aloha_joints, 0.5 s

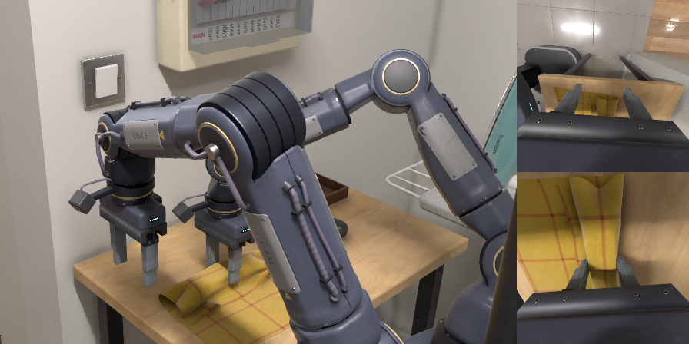R joints -24 51 16 81 -31 65 -38, 476 51 35, -1 0 -100, 100 0 -1, 45. L joints -11 18 -10 93 -18 70 -82, 458 252 135, 0 0 -100, 100 -1 0, 70. Torso joints 455. Base. Camera -320 760 722, 65 -64 -42, -69 -72 4
[-0.199, 0.320, -0.179, 1.626, -0.313, 1.224, -1.439, 0.63, -0.412, 0.898, 0.272, 1.405, -0.548, 1.138, -0.659, 0.41, 0.455, 0.000, 0.000, 0.000]

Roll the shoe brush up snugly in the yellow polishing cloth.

[-0.198, 0.319, -0.179, 1.627, -0.313, 1.224, -1.439, 0.63, -0.461, 0.842, 0.232, 1.503, -0.625, 1.024, -0.575, 0.36, 0.455, 0.000, 0.000, 0.000]
